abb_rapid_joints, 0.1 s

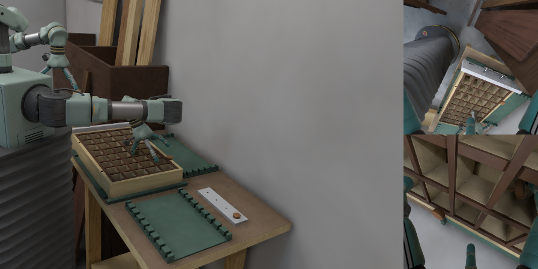R joints 88 45 -104 118 -160 128 162, 459 -314 59, 13 -47 -87, 71 66 -25, 142, tips 0 -95 138, 83 48 138, -82 48 139. L joints 101 43 -75 109 -127 138 44, 445 210 265, 0 -1 -100, 89 45 0, 142, tips 0 109 127, 95 -55 129, -95 -55 129. Torso joints 389. Base. Camera -691 -1046 715, 85 38 -37, 44 -89 11
T_ROB_R: MoveAbsJ [88.2,44.9,-103.7,117.7,-159.9,128.4,162.1], vmax, fine, tool0;
T_ROB_R: g_MoveTo 142.1;
T_ROB_R: Set_thumb [0.0,-95.2,138.0];
T_ROB_R: Set_index [82.6,47.8,137.8];
T_ROB_R: Set_middle [-82.2,47.8,138.5];
T_ROB_L: MoveAbsJ [100.8,43.2,-75.0,109.1,-127.2,137.9,43.5], vmax, fine, tool0;
T_ROB_L: g_MoveTo 142.1;
T_ROB_L: Set_thumb [0.0,109.2,127.0];
T_ROB_L: Set_index [94.9,-54.9,129.0];
T_ROB_L: Set_middle [-94.9,-54.8,129.0];
Set_torso [389.4];
Set_base [0.0,0.0,0.0];

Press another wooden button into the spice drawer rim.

T_ROB_R: MoveAbsJ [88.3,45.3,-103.5,117.5,-159.7,128.0,161.7], vmax, fine, tool0;
T_ROB_R: Set_thumb [0.0,-95.4,137.9];
T_ROB_R: Set_index [82.9,48.0,138.5];
T_ROB_R: Set_middle [-81.6,47.7,138.6];
T_ROB_L: Set_thumb [0.0,109.3,126.9];
T_ROB_L: Set_index [95.7,-55.5,128.0];
T_ROB_L: Set_middle [-95.7,-55.4,128.0];
